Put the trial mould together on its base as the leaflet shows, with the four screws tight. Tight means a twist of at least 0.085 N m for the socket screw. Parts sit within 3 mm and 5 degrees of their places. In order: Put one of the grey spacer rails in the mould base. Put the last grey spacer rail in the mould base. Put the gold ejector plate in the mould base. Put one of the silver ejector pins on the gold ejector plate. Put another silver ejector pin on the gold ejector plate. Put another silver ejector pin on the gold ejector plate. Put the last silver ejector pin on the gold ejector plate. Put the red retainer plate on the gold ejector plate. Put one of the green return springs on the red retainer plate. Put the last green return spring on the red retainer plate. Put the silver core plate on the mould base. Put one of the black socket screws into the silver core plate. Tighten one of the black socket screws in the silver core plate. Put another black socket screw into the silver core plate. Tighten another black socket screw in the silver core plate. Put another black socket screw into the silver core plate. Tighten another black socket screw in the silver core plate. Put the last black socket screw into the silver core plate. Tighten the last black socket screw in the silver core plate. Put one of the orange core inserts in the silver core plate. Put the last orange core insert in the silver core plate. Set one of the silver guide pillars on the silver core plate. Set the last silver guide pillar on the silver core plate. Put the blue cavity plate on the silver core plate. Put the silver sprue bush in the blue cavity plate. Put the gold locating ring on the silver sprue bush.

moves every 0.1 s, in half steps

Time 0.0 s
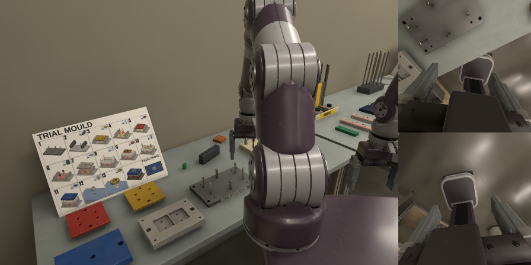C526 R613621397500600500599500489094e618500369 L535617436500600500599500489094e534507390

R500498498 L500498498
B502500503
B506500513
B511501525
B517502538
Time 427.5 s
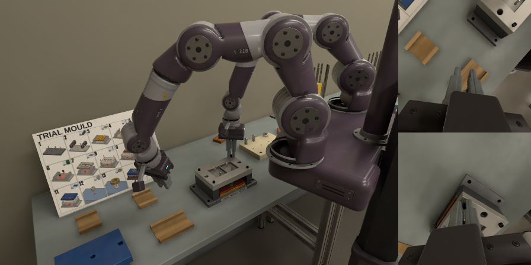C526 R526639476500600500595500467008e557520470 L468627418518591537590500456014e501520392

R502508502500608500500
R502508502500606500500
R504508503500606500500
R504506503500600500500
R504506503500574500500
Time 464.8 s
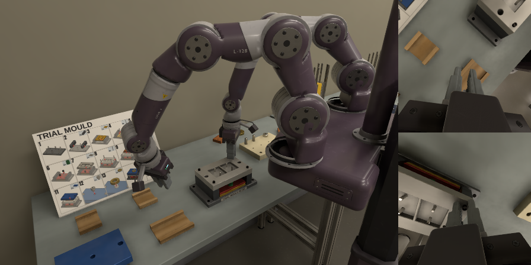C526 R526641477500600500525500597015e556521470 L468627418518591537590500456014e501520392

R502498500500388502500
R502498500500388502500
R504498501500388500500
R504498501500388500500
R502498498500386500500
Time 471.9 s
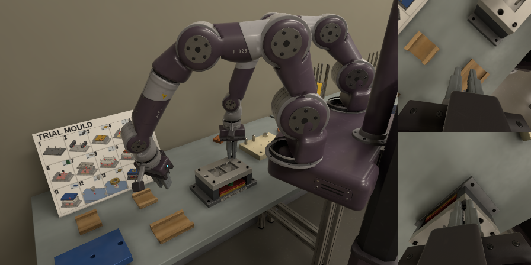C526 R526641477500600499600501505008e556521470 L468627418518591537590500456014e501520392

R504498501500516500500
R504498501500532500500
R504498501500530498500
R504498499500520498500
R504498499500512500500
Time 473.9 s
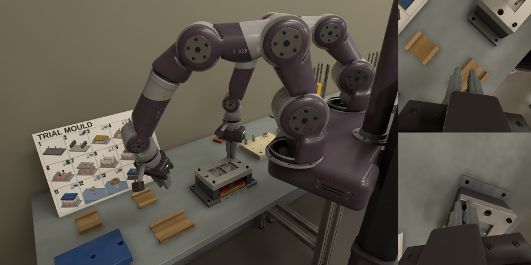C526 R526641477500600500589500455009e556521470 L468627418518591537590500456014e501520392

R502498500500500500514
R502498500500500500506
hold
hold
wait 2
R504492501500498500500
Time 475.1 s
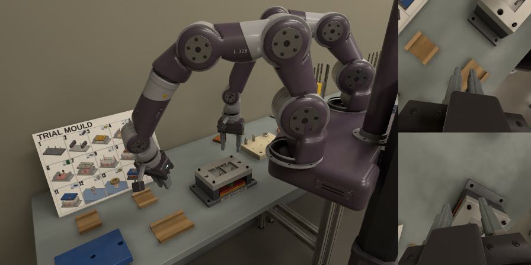C526 R526634483500600501595501470061e559516471 L468627418518591537590500456014e501520392

R496486566504466501517
R496500570504466501500
R498508571504464501500
R497510573504464501500
R497510575506464503500
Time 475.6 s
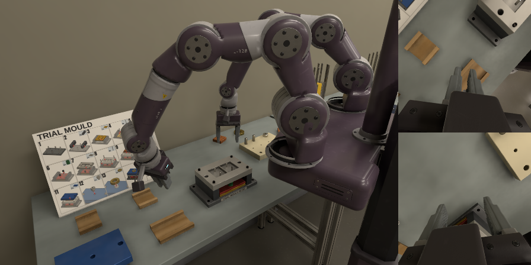C526 R524635501498600504600502503068e560519481 L468627418518591537590500456014e501520392

R499512575506464503500
R499514573506464501500
R495514574506464501500
R495512572506464501500
R497510573504464503500
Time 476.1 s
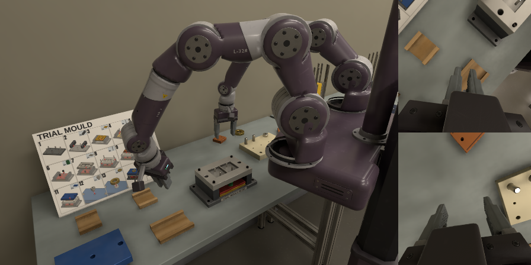C526 R523638521495600506593502535068e561525492 L468627418518591537590500456014e501520392

R497512573504464503500
R495516572506464501500
R495524566506466501500
R493532562506466503500
R496534560506466503500
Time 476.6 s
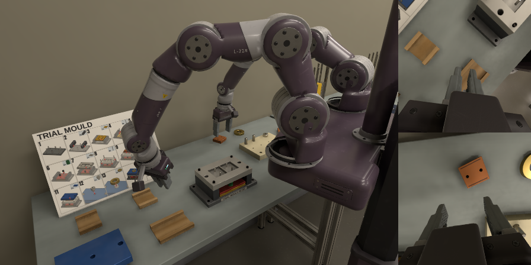C526 R521645539492599507577502564068e562535502 L468627418518591537590500456014e501520392

R496532558506466501500
R498528548504472501500
R499524538504478503500
R501514527504484503500
R501508516
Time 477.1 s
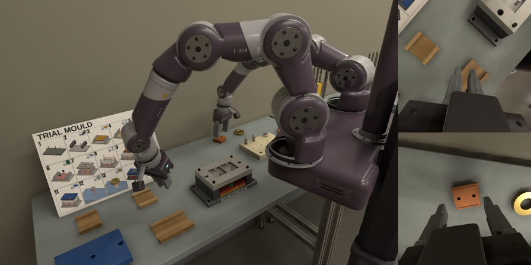C526 R520651549489599508562501578068e563546509 L468627418518591537590500456014e501520392

R501502508502496500500
R502500502
hold
hold
R500512500
R497524504
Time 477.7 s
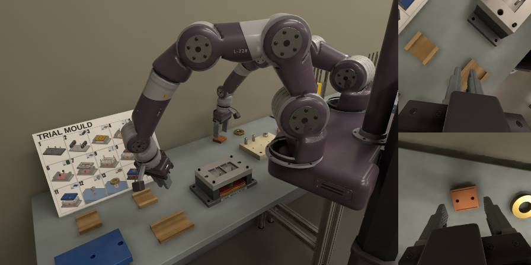C526 R520652550489599508561500579068e563548509 L468627418518591537590500456014e501520392

R497532506
R499530506
R502518502
R502504500
R502498498500500502500
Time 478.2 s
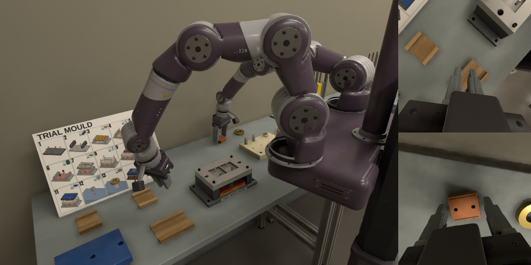C526 R519658551489599508561500579068e563555510 L468627418518591537590500456014e501520392

hold
hold
hold
R502500500500500500479
hold
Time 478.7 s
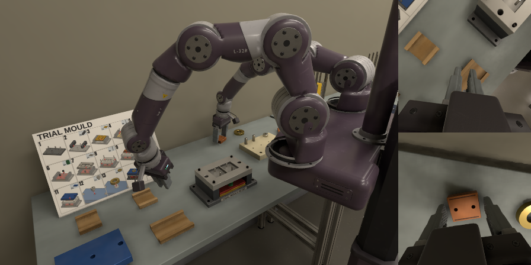C526 R519659551489599508561501579055e563555510 L468627418518591537590500456014e501520392

hold
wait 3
R502492498500500500490
R502482498500498500500
R501468494500490500500
R499456484500480500500
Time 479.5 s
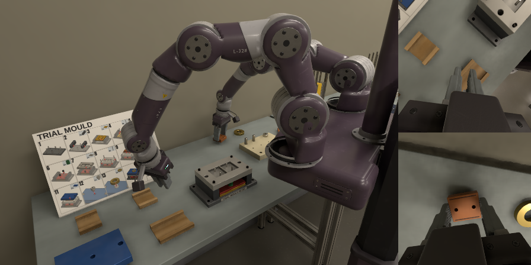C526 R519656551489599508559500581054e563552510 L468627418518591537590500456014e501520392

R498446463500472500500
R499444447500472500500
R498444433500472500500
R497446422500472500500
R499456414498472500500
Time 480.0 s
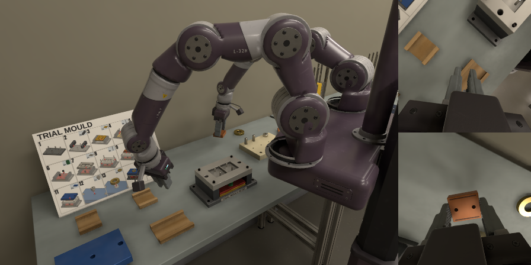C526 R518643537487599506537500593054e562535502 L468627418518591537590500456014e501520392

R499466411498472500500
R498472406498472500500
R498474406500474500500
R496474406500472500500
R496472408498472500500
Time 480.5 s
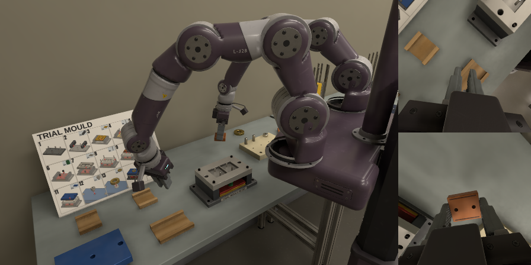C526 R518637515486599503515499599054e561523490 L468627418518591537590500456014e501520392

R498476408498472498500
R500480405498472500500
R499488404498472500500
R496490406500472500500
R496496406500472500500
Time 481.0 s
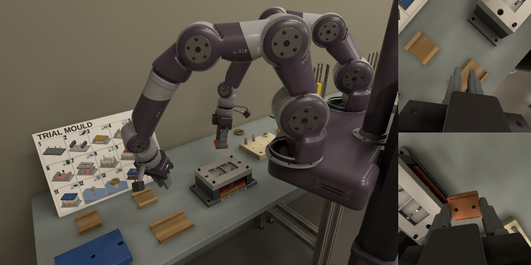C526 R516632488487599499487499599054e560517476 L468627418518591537590500456014e501520392

R496498406498472500500
R498498406498472500500
R499494404498472500500
R500496409500472500500
R498498416500472500500
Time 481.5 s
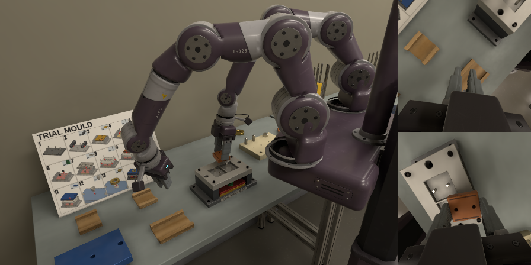C526 R515632464488599496463500593054e558515462 L468627418518591537590500456014e501520392

R489502433498472500500
R482506452498474500500
R481506472498484502500
R487504483
R495500493
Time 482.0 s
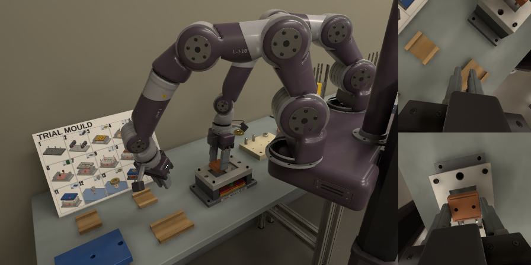C526 R511634453489599493447500585054e555518456 L468627418518591537590500456014e501520392

hold
hold
hold
R500500500
R500504500
R500504500
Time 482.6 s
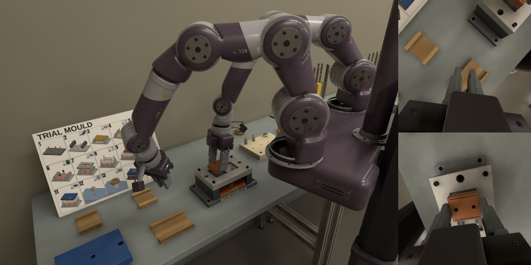C526 R510635452489599493447500585054e555519456 L468627418518591537590500456014e501520392

R502504500
R502502500
hold
hold
hold
R504496501500498500500
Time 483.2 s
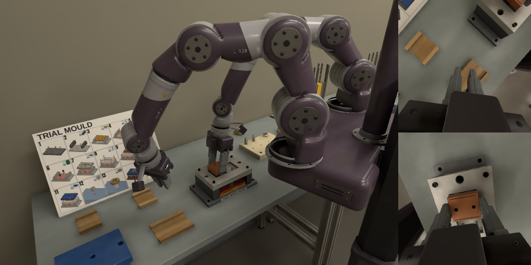C526 R510636452489599493447500585054e554520456 L468627418518591537590500456014e501520392

hold
R504498503
R504502501
R504504501
R504504499
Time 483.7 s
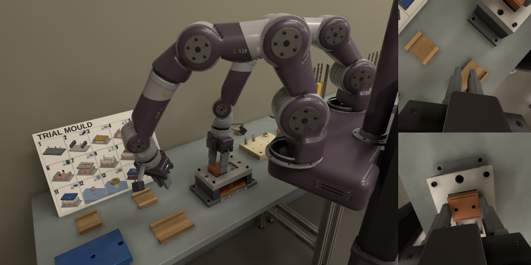C526 R510637453489599493447500585054e554521456 L468627418518591537590500456014e501520392

hold
hold
hold
R502500502
R502504502
R504506503
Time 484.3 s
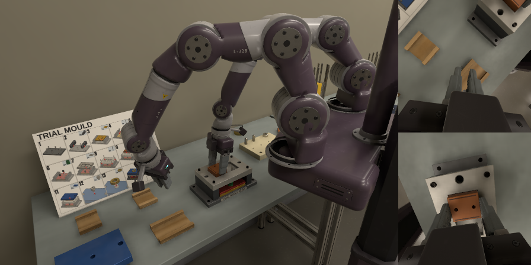C526 R510638453489599493446500584054e553522456 L468627418518591537590500456014e501520392

R504508503
R504506503
R504504503
R504504503
R504502501
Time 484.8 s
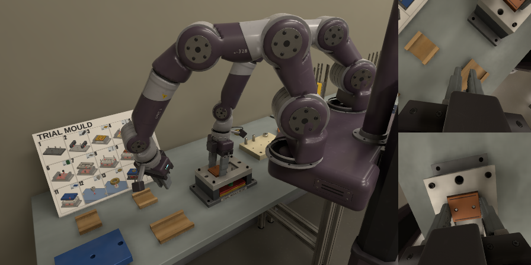C526 R510640453489599493446500584054e553523456 L468627418518591537590500456014e501520392

R504504501
hold
hold
R504500503
R504498503500500500514
R504498503500500500510
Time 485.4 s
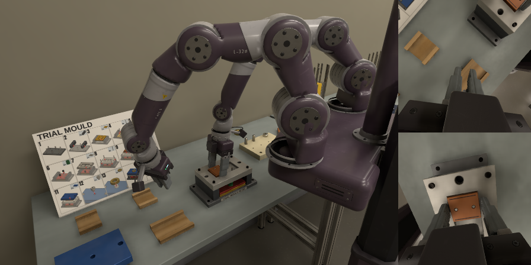C526 R510640453489599493446500584068e553523456 L468627418518591537590500456014e501520392

R504498501
hold
hold
hold
hold
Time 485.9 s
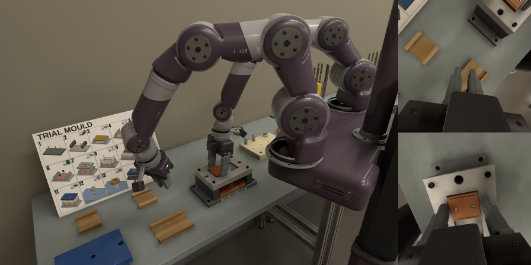C526 R510640453489599493446500584064e553523456 L468627418518591537590500456014e501520392

hold
R504492501
R504486501500504500500
R504476503500516500500
R507470507500528498504
R521472522498534498500
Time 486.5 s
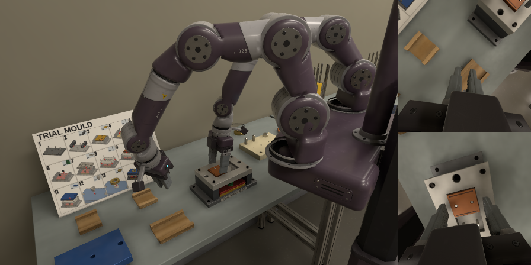C526 R511637453489599494453500588066e554520456 L468627418518591537590500456014e501520392

R536478537498538498500
R551486554498538498500
R558492563498536498500
R566498566498536498500
R571502569498536498500
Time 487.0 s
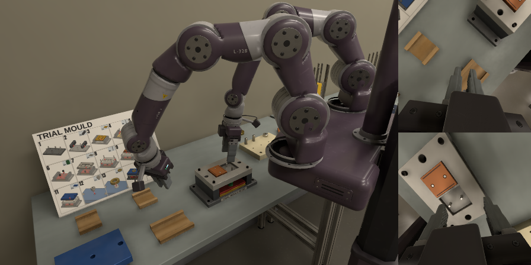C526 R523633467489599496488503599068e561513465 L468627418518591537590500456014e501520392

R573506570501536496500
R571506569501536496500
R569506571499538496500
R569504571498538498500
R571504571500536498500
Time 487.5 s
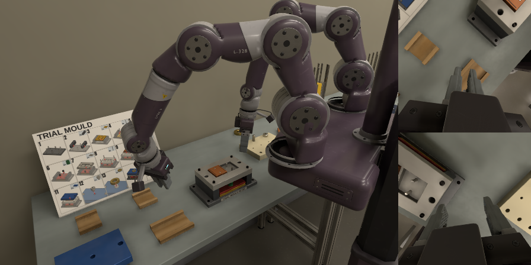C526 R541634486490599497522505597068e569512477 L468627418518591537590500456014e501520392

R571504571501536496500
R571504571501536496500
R568502573501536496500
R567502571501536496500
R569504567499536496500
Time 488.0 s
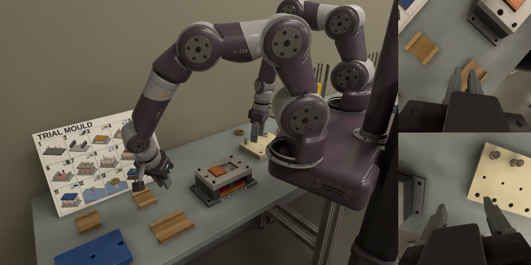C526 R556635503492600499550505587068e579511490 L468627418518591537590500456014e501520392

R571506567500538498500
R573506572500538498500
R568510573501538496500
R563516572499536496500
R560518574499536496500
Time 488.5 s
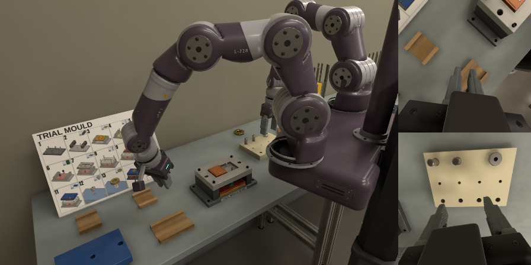C526 R575637523494600500578505562068e590513504 L468627418518591537590500456014e501520392

R560516575501536496500
R560516575501536496500
R560516575501536496500
R560516575501536496500
R557516579501538496500
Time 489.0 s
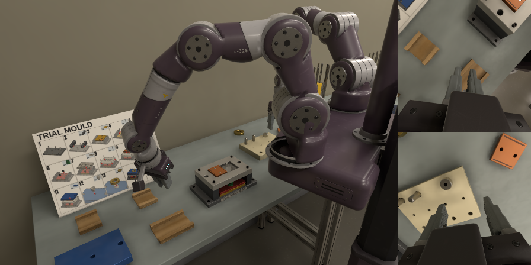C526 R590641543496600500594503534068e600520516 L468627418518591537590500456014e501520392

R555520579501538496500
R552524572501536496500
R544528561500536498500
R536532551500536498500
R528528539501536496500
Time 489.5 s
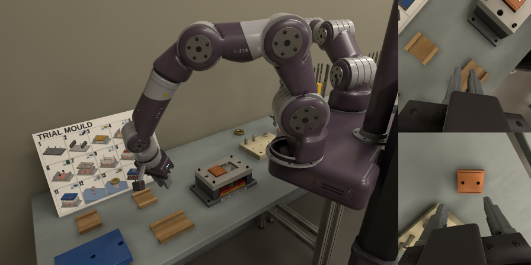C526 R602648560498600500600502500068e608531525 L468627418518591537590500456014e501520392

R519520530501534496500
R513512519500522498500
R508506512
hold
R502500500
